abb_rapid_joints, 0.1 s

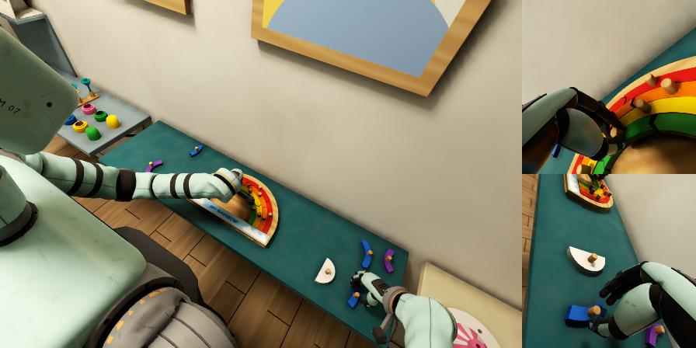R joints -7 70 5 96 117 -67 -35, 385 -465 44, 0 0 -100, 71 71 0, 27, tips 12 20 105, 20 59 106, 5 58 106. L joints 44 4 -50 91 32 -130 122, 487 -4 34, 11 10 -99, -92 -36 -14, 7, tips 12 -27 105, 21 -49 106, 5 -45 105. Torso joints 236. Base. Camera 70 -300 707, 58 29 -76, 53 -85 8
T_ROB_R: MoveAbsJ [-7.0,70.2,4.9,96.4,117.5,-66.8,-35.3], vmax, fine, tool0;
T_ROB_R: g_MoveTo 26.6;
T_ROB_R: Set_thumb [12.4,19.5,104.6];
T_ROB_R: Set_index [19.9,59.0,105.7];
T_ROB_R: Set_middle [5.3,58.4,105.8];
T_ROB_L: MoveAbsJ [44.2,4.2,-50.0,91.3,32.0,-129.6,121.6], vmax, fine, tool0;
T_ROB_L: g_MoveTo 7.0;
T_ROB_L: Set_thumb [12.3,-27.3,104.6];
T_ROB_L: Set_index [20.5,-48.6,105.8];
T_ROB_L: Set_middle [5.0,-45.2,105.1];
Set_torso [236.3];
Set_base [0.0,0.0,0.0];

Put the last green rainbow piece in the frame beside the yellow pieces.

T_ROB_R: Set_thumb [12.5,19.1,104.5];
T_ROB_R: Set_middle [5.2,58.5,105.7];
T_ROB_L: MoveAbsJ [44.2,4.2,-49.9,91.2,32.0,-129.7,121.5], vmax, fine, tool0;
T_ROB_L: g_MoveTo 11.4;
T_ROB_L: Set_thumb [12.4,-25.8,104.6];
T_ROB_L: Set_index [20.5,-51.6,105.8];
T_ROB_L: Set_middle [5.0,-47.4,105.2];
Set_base [0.0,0.2,0.0];
